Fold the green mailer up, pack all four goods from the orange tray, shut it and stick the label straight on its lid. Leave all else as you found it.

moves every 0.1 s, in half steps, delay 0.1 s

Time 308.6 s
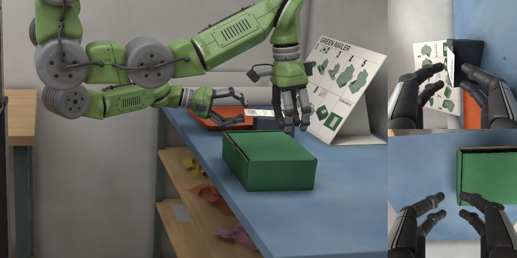C516 R561596594517598503483500599025t519479647i518520647m482520647r482480647e480561574 L546618709598517498483598501030t519523647i518477647m482477647r482523646e425602661

hold
hold
hold
Lt500495500i500505500m500505500r500496500
hold
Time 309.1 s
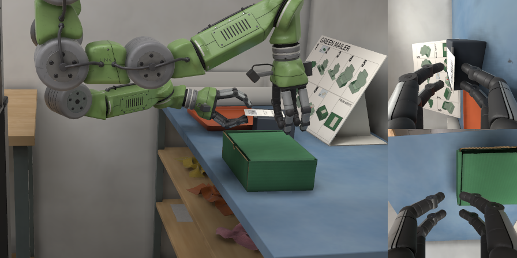C516 R560596594517598503483500599025t519479647i518520647m482520647r482480647e480561574 L547618709598517498483598501029t519523647i518477647m482477647r482523646e425602661

Lt500495500i500505500m500505500
Lt500495500i500505500m500505500r500496500
Lt500495500i500505500m500505500r500496500
Lt500495500i500505500m500505500r500496500
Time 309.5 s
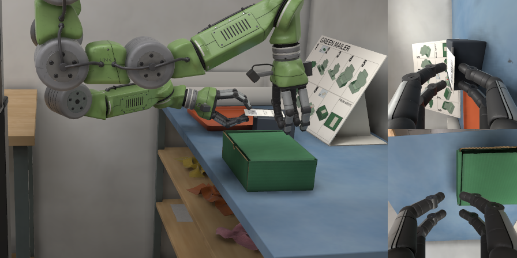C516 R560596594517598503483500599025t519479647i518520647m482520647r482480647e480561574 L547618709598517498483598501017t519516647i518483647m482483647r482518646e425602661

Lt500495500i500505500m500505500r500496500
Lt500495500i500505500m500505500r500496500
Lt500495500i500505500m500505500r500496500
Lt500495500i500505500m500505500r500496500
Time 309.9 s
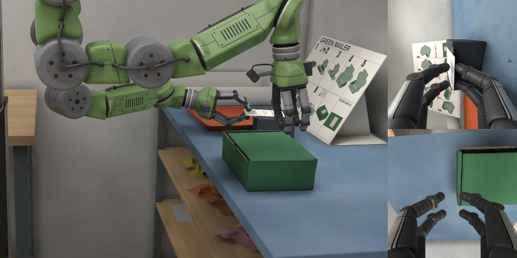C516 R560596594517598503483500599025t519479647i518520647m482520647r482480647e480561574 L547618709598517498483598501005t519510647i518489647m482489647r482514646e425602661

Lt500495500i500505500m500505500r500496500
Li500505500m500505500r500496500
Li500501500r500496501
Lt500499499m500500499r500496500
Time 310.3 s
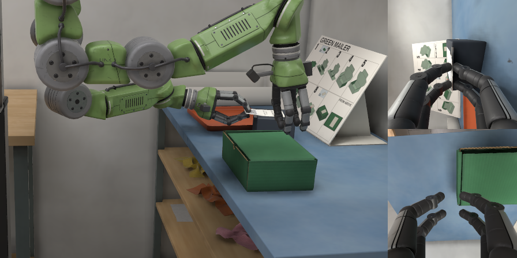C516 R560596594517598503483500599025t519479647i518520647m482520647r482480647e480561574 L547618709598517498483598501000t519507647i518492648m482493647r482509646e425602661

L498494501i500500499r500495500
L498486501499498503500t500487494i500520491m500519491r500484492
L496482499499498504500t500475486i500535478m500535478r500470480
R497498499 L494480500499500504500t500467478i500545465m500545465r500461468
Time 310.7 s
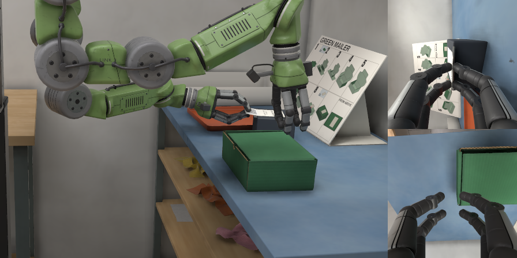C516 R561596594517599503483500599025t519479647i518520647m482520647r482480647e480561574 L547617709598519499481598500000t519506647i518493647m482494646r482505646e425602661

L491476499501500504500t500468477i500543465
L489470499501500504500t500469478m500542466
L487466498501500504500
L487466500500500506500
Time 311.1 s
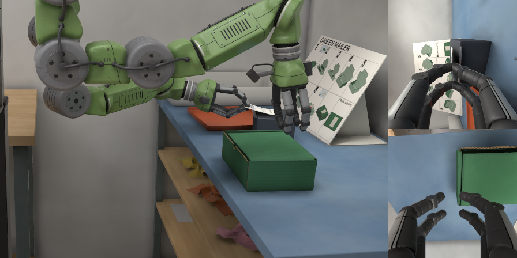C516 R560596594517598503483500599025t519479647i518520647m482520647r482480647e480561574 L545612709598522499478598501000t519504646i518494646m482496646r482505646e424602661

L487466500
L487466500499500504500
L487456498499500504500
L491434499499500504500
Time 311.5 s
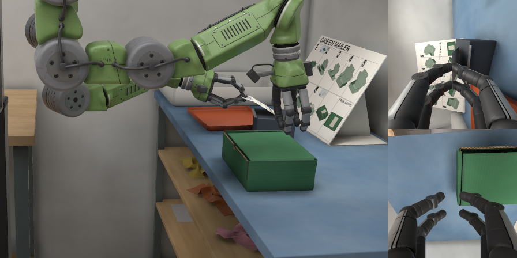C516 R561596594517598503483500599025t519479647i518520647m482520647r482480647e480561574 L543605709597525499475597500000t519504646i518494646m482496646r482505646e424601660

L494436500501500504500
L496464499
hold
hold
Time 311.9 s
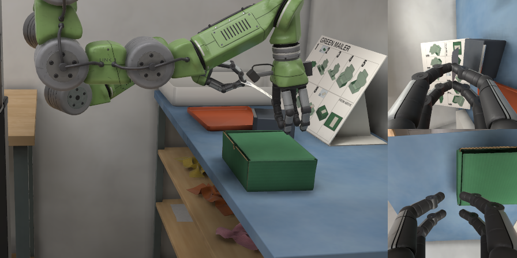C516 R561596594517598503483500599025t519479647i518520647m482520647r482480647e480561574 L542595709596528499472596501000t519504646i518494646m482496646r482505646e425600661

L496498453500494500500
L489498405500488500500
L483494380500486500500
L481494380499486498500
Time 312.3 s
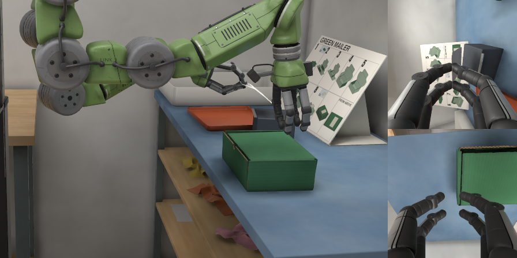C516 R561596594517599503483500599025t519479647i518520647m482520647r482480647e480561574 L541596697596528504472596499000t519504646i518494646m482496646r482505646e415599656

L484496381499484498500
L487498385500486500500
L496498386500492500500
L505500389499496498500
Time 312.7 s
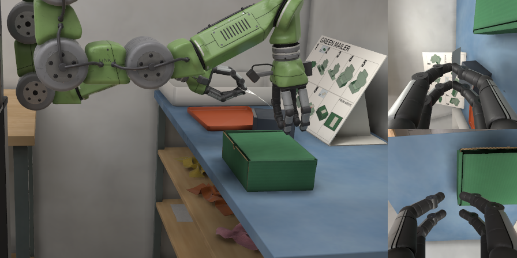C516 R560596594517598503483500599025t519479647i518520647m482520647r482480647e480561574 L538595673595528514472596496000t519504646i518494646m482496646r482505646e405596662

L513502387
L515502386500500500500
L514504384
L515506386
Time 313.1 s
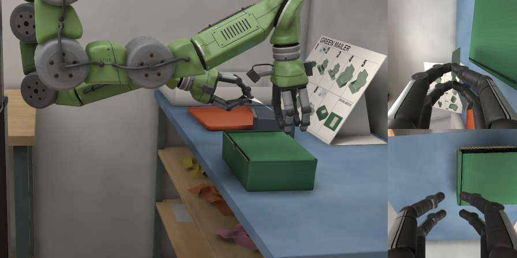C516 R561596594517598503483500599025t519479647i518520647m482520647r482480647e480561574 L541596650595528516472596496000t519504646i518494646m482496646r482505646e414598666

L517506386499500503500
R499500504 L516510392
R504504534499500504500 L511532415
R510510566499500509500 L505554444
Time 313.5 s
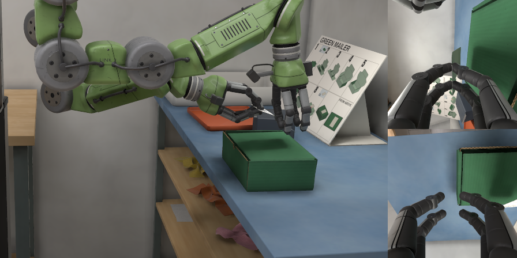C516 R561596595517599503483500599025t519479647i518520647m482520647r482480647e481561575 L545598627594528516472596496000t519504646i518494646m482496646r482505646e427600661

R514514586497500511500 L498554473
R515516588498500513500 L491540492499502503500
R512518584499500511500 L485534500
R506526578499500509500 L485530500499502503500
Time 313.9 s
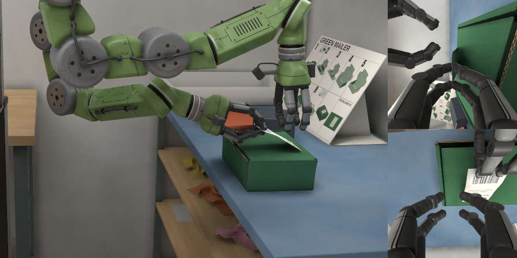C516 R564599611507600501483500599025t519479647i518520647m482520647r482480647e490554585 L545608622594530516471596496000t519504646i518494646m482496646r482505646e427600661

R493542565 L489518499i500543465m500541467
R483554552
R482558529502500499500
R488550508
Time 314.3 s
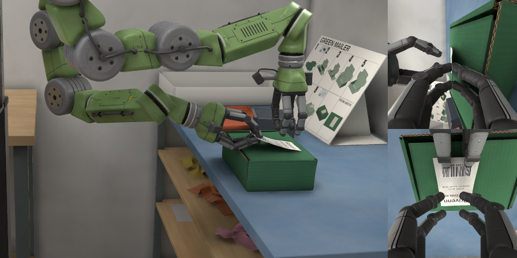C516 R562609624504600500483501599025t519479647i518520647m482520647r482480647e491557590 L543611622594530515470595495000t519504646i518494646m482496646r482505646e426601661

R494534500
R497522499 Lt499470479
R497524499
R497526499
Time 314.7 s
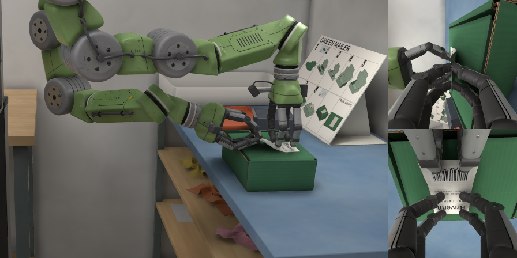C516 R562614625504600500483500599023t519480646i518520646m482520647r482480647e491558590 L543612622594531515469595496000t519504646i518494647m482495646r482505645e426600661

R495526497
hold
Ri500502502
Rt499498502i500503502
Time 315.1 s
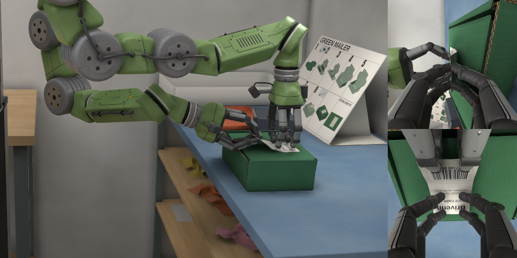C516 R562614625504600500484500599023t519480646i518519645m482520647r482480647e491558590 L543612622594532515469595495000t519504646i518494647m482495646r482505645e426600661

Lt499477485i500535475m500534476r500469479
L497492499t500492496i500513494m500513494r500488495
L496488499t500501500i500499500m500499500r500501500
Ri500504503 L493484498t500501500
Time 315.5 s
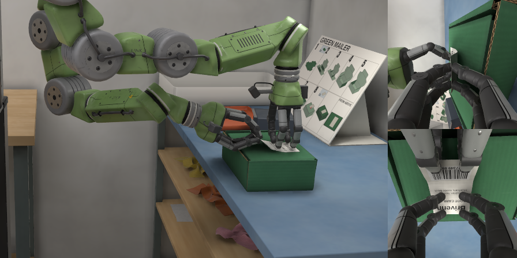C516 R562614625504600500484500599022t518481646i518519646m482520647r482480647e491558590 L543611622594532515469595495000t519506647i518494647m482494647r482507646e426600661

Rt500497502 L487484498t500500499i500498499m500498499r500501499
Rt500496502 L476488497t500498498i500497500m500497500r500498498
Ri500505503 L467492496t500499497i500494500m500493500r500499497
Rt499496502 L462496493500500500500t500505497i500489500m500489500r500505497
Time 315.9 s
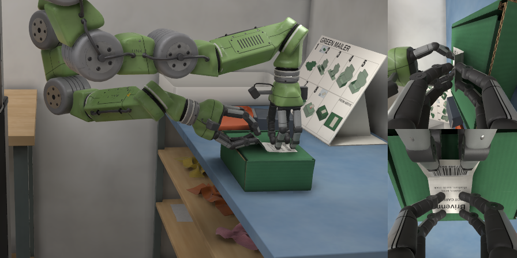C516 R562615625504600500484500599023t519480647i518519646m482520647r482480647e491559590 L540610621594531515470595495008t519515649i518491647m482492646r482516649e424600662

Ri500505502r500499500 L464496492t499509496i500486500m500485500r500510496
L465498494t499508496r500508496
Ri500506502 L465502494r500505496
L460506494m500497500
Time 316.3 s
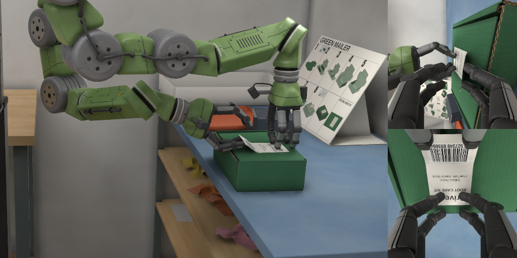C516 R562615625504600500484500599023t519480647i518519647m482520647r482480647e491559590 L535609620594530515471595495033t518528646i518478647m482478646r482525646e422600665

L458506494t500494499i500509498m500509498r500494498
Ri500506502 L458508494t500483496i500524491m500524491r500478493
R499518498t499496501 L458506494t500472490i500538480m500538480r500463482
L443492499t500471487i500535479m500535479r500461478
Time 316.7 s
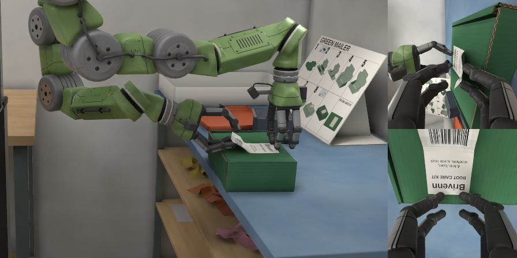C516 R562615625504600500484500599025t518480647i518521647m482520647r482479647e491559590 L528610619594530515470595496001t518515643i518498639m482497639r482512643e420600668

L428480506t500488495i500513493m500513494r500480490
Ri500506502 L450486507t500492498i500505500m500508499r500486495
Lt500498501i500498504m500501503r500493499
Lt500502502i500494505m500497504r500498501
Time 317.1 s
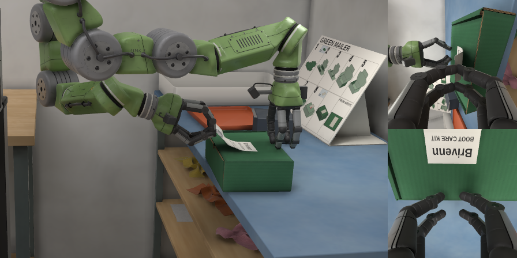C516 R562615625504600501484500599025t518480647i518520646m482520647r482479647e491559590 L518607620594530515470595495000t518510643i518502639m482499640r482510643e417599674

L502502499t500502502i500494505m500497504r500499501
Lm500497503
Lt500502502i500496503m500498502r500500501
L500502500
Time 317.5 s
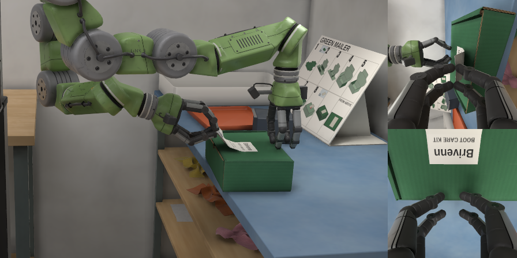C516 R562615625504600501484500599025t518480646i518521646m482520647r482479647e491559590 L518607620594531515470595495000t518512645i518496644m482495644r482510645e417599674

L502504499m500499501r500501500
Li500498501m500499501r500501500
Lm500498501
Lt500501501i500498501
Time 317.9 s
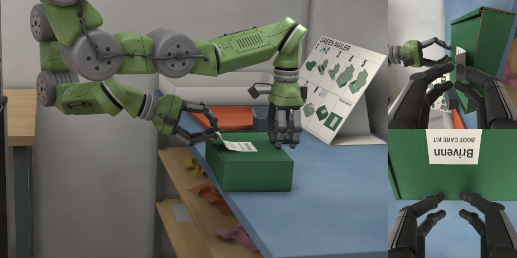C516 R562615625504600501484500599025t518480646i518521646m482520647r482479647e491559590 L518607620594531515470595495003t518513645i518494645m482493645r482512645e417599674

Lr500500501
Lt500497501i500490500m500490500r500499502
Lt501494502r500496502
Lt501492501i500489500m500489500r500495501
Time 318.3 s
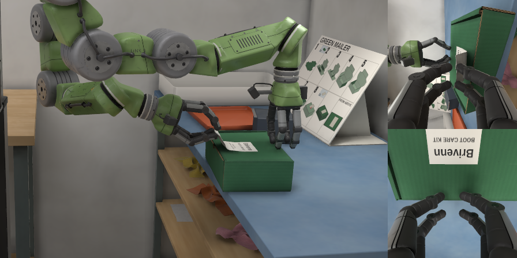C516 R562615625504600501484500599025t518480646i518521646m482520647r482479647e491559590 L518607620594531515470595495008t518512647i518487645m482487645r482511647e417599674

Lt501493500i500488501m500489501r500497501
Rt500496502i500506503 Lt501497499r500501500
Lt500503498r500503499
Lt499509498
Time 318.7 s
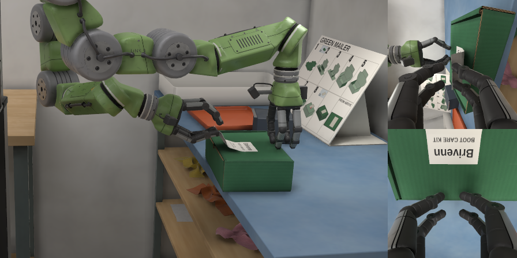C516 R562615625504600501484500599025t518480647i518520647m482520647r482479647e491559590 L518607620594531515470595495013t519506647i518477646m482477646r482509647e417599674

Lt499512497
Rt500496501 Lt499514498
Ri500506502 Lt499511500
Lt500504503
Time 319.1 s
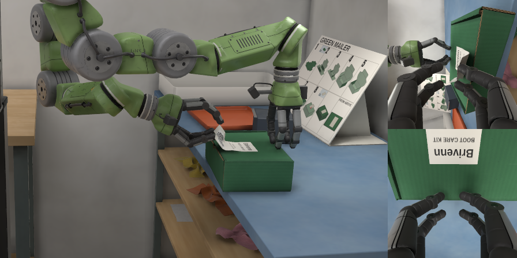C516 R562615625504600501484500599025t518479647i518520647m482520647r482479647e491559590 L518607620594531515470595495028t518520644i518476646m482476646r482512647e417599674

Lt500499504
Lt500500503r500498499
Ri500507502 L499504498501500502500t501501501i500504500m500504500r500508500
L497506497499502504500
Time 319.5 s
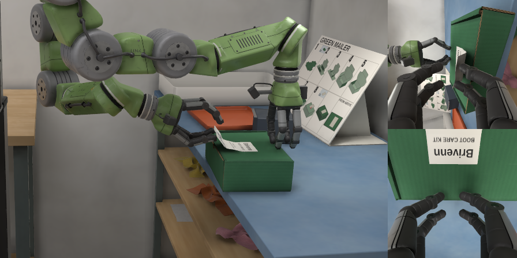C516 R562615625504600501484500599025t518479647i518520647m482520647r482479647e491559590 L518608620594531515469595495027t518520647i518476646m482476646r482512646e417599674

L497506497500504506500
L499508498498504507500
L499510498498502507500
L500512500500502506500
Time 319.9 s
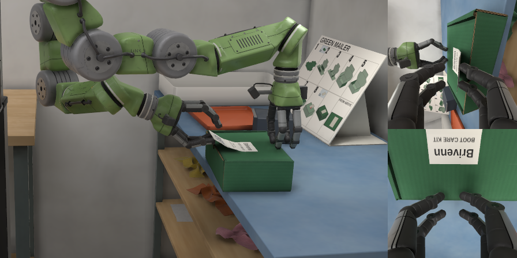C516 R562615625504600501484500599025t518480646i518520646m482520647r482479647e491559590 L518609620593535513465594495024t519520647i518480646m482480646r482520647e417599674

L504510499500500508500
L506508500499500509500
L506506500
hold
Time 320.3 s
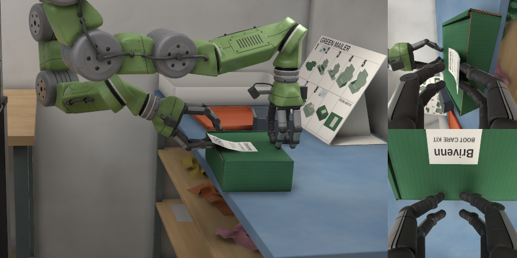C516 R562615625504600501484500599025t518480646i518521646m482520647r482479647e491559590 L518611620591540512461592495024t519520647i518480646m482480646r482520647e417599673

L502502499501500502500
hold
hold
hold
L503498501
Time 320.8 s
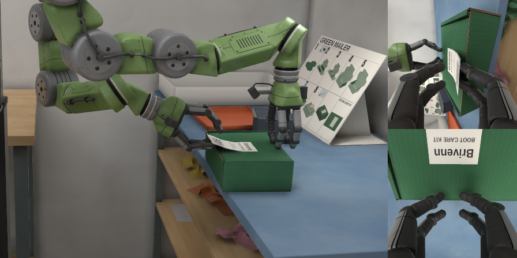C516 R562615625504600501484500599025t518480646i518521646m482520647r482479647e491559590 L518611620591541512460591495024t519520647i518480646m482480646r482520647e417599673

L505496503
L508496504
Ri500507503 L509498501
Rt500496502
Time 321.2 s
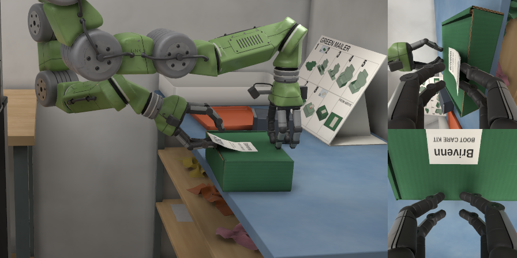C516 R562615625504600501484500599025t518480646i518521646m482520647r482479647e491559590 L520611620591541512460591495024t519520647i518480646m482480646r482520647e417599672

L504500499
hold
hold
Lt500497500i500502501m500502501r500497500
Lt500494500i500504501m500504501r500495500
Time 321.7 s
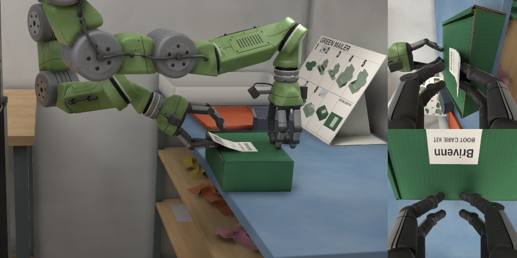C516 R562615625504600501484500599025t518480647i518521647m482520647r482479647e491559590 L520611620591541512460591495024t519519647i518480646m482480647r482519647e417599672

Li500504500m500505500r500495500
Lt500494500i500506500m500506500r500495500
Lt500494500i500506500m500506500r500494500
Lt500494500i500505500m500506500
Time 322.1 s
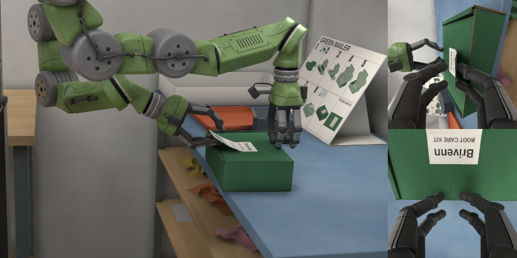C516 R562615625504600501484500599025t518480647i518521647m482520647r482479647e491559590 L520611620591541512460591495010t519512647i518485647m482486647r482513647e417599672

Lt500494500i500506500m500506500r500494500
Rt500496501 L502498499t500494500i500506500m500506500r500494500
L502496499i500506500m500506500r500494500
L504492501499500498500i500506500
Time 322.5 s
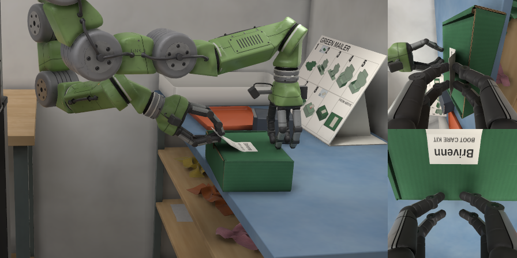C516 R562615625504600501484500599025t518480647i518520647m482520647r482479647e491559590 L520610620591541512460591495000t519506647i518491647m482492648r482507647e417599672

Ri500507502 L506488500t500488494i500518491m500518491r500483491
L508486500501500497500t500476485i500533478m500533477r500468478
L508486500501500496500t500468476i500542465m500543464r500457464
L506486500m500541466r500459466
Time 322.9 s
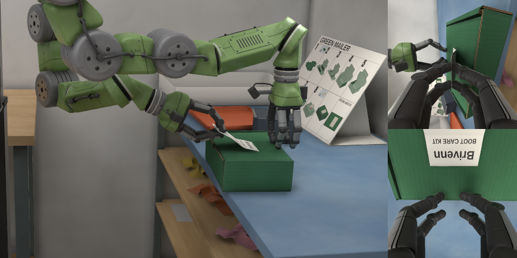C516 R562615625504600501484500599025t518480646i518521646m482520647r482479647e491559590 L522608620591539512462592495000t519504646i518494646m482495646r482505646e418599671

L507486502501500497500t499471479i500540468m500540468r500460468
hold
hold
Li500540468
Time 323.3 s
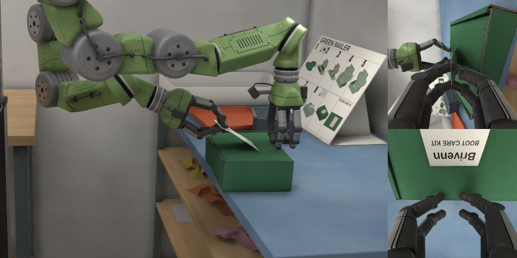C516 R562615625504600501484500599025t518480646i518521646m482520647r482479647e491559590 L523606621592537513463593496000t519503646i518494646m482495646r482505645e418599671

hold
R497514497 L499498498
R497488497500504500500 L499488498499500498500
R494460495499506498500 L499478498501500496500
R492444494t500500501i500502501 L501476497500500494500
R483450493t500503499i500496499 L503478497500500494500
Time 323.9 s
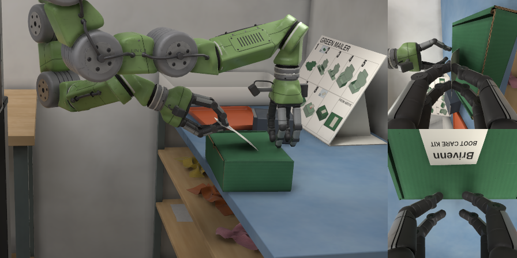C516 R562610625505600501486500599034t518476648i518526649m482520647r482479647e490556590 L523603621592536513464593496000t519503646i518494646m482495646r482505645e418599671

R477460493i500494498 L517488495500500494500
R472468492 L534500494501500491500
R468476493 L543514497501500491500
R467482494 L538520501500500494500
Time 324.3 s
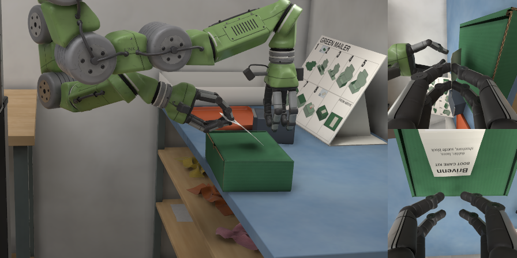C516 R557602623505600501486500599026t518479647i518521647m482520647r482479647e485555588 L528601620594531513469595496000t519503646i518494646m482495646r482505645e420599668

R476490497 L521516502
hold
R496498499
hold
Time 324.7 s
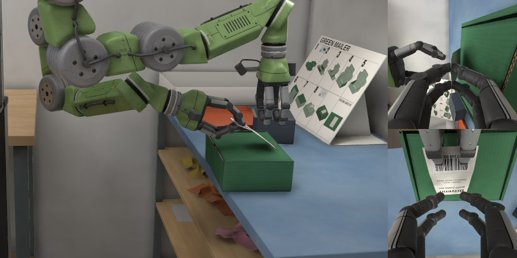C516 R553600623505600501486500599026t518479647i518521647m482520647r482479647e483555587 L532604620595529513471596496000t519503646i518494646m482495646r482505645e421600667

hold
hold
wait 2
L496498499
hold
